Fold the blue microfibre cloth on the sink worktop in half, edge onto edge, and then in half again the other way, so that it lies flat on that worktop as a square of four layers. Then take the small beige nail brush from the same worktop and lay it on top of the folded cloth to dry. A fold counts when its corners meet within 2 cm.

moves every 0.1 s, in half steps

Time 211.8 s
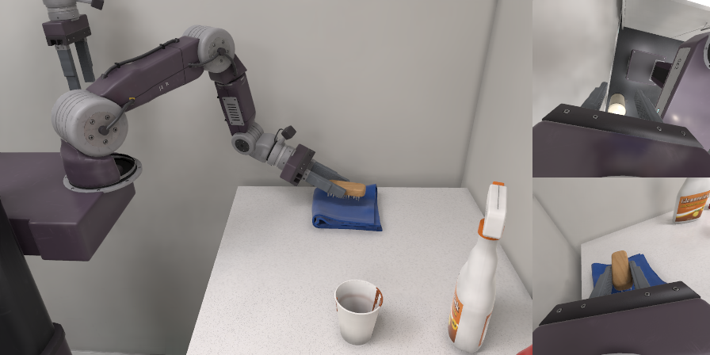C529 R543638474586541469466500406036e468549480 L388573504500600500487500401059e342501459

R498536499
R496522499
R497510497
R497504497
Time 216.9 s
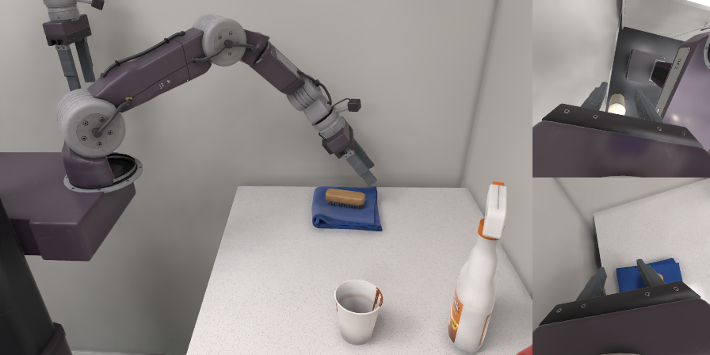C529 R561632486561579492486500401067e475541466 L388573504500600500487500401059e342501459

R477426481
R460432481499500502520
R445438481
R442446483
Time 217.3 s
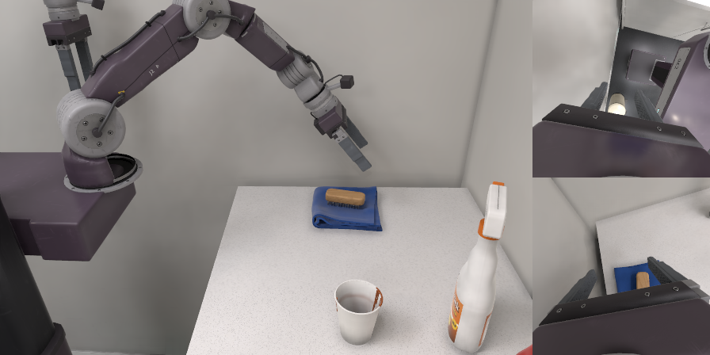C529 R554618483561579492487500401110e468527462 L388573504500600500487500401059e342501459

R460468487
R483488494
hold
hold
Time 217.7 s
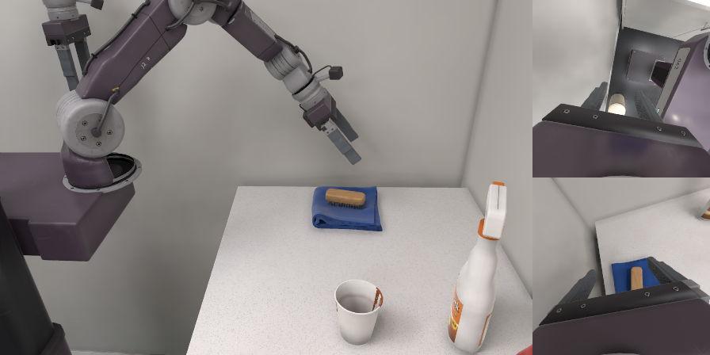C529 R550614481561579492486500401110e464522461 L388573504500600500487500401059e342501459

hold
hold
hold
hold
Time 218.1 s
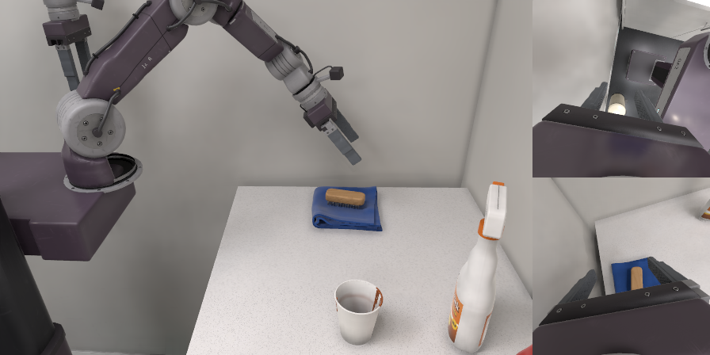C529 R550614481560579492486500401110e464522461 L388573504500600500487500401059e342501459

hold
R498498499
hold
hold
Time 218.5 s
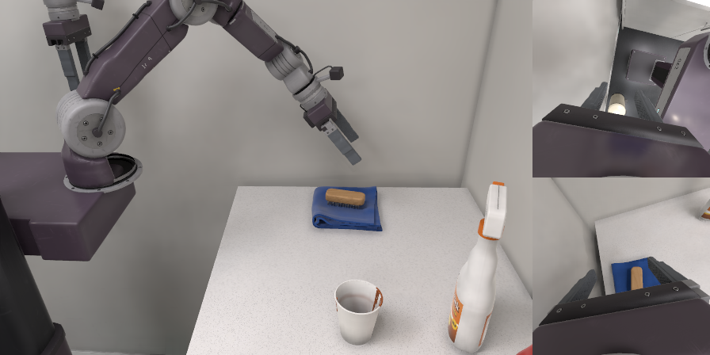C529 R550614481560579492486500401110e464522461 L388573504500600500487500401059e342501459

hold
hold
hold
hold
